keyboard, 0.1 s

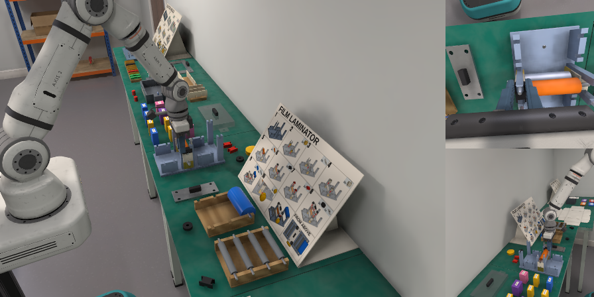R -163 690 1070, 0 100 0, -33 0 94, 18. Base. Camera 789, -1 55 84, 100 3 0

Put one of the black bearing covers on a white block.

> z15
